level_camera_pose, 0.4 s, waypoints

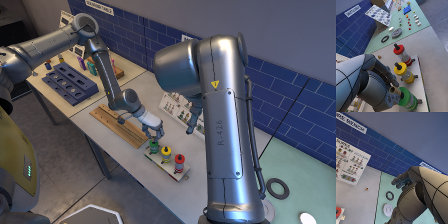R 108 392 354, 0 100 0, 87 0 50, 104, tips 9 -10 133, 25 112 135, 7 113 135, -11 113 131. L -63 754 564, 2 100 0, -96 2 27, 12, tips 16 -34 133, 26 -62 135, 7 -62 135, -11 -47 60. Base. Camera 892, 0 72 70, 100 -1 0
R527598339500600500587500550104t500500500i500500500m500500500r500500500 L484689391502600500404502527012t500500500i500500500m500500500r500500500 B500500500

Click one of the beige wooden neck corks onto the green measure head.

R527598338 L484690391502600500404502527000t500481493i497510497m499510495r500501500
